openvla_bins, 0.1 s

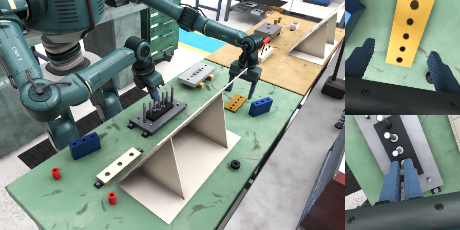R -63 -66 932, 19 63 76, 65 50 -58, 7. L 273 -92 1063, -4 77 63, -82 -39 42, 76. Base. Camera 644, 5 -77 -63

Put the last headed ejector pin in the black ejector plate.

128 129 130 128 128 128 0 128 128 128 128 128 128 176 128 128 128
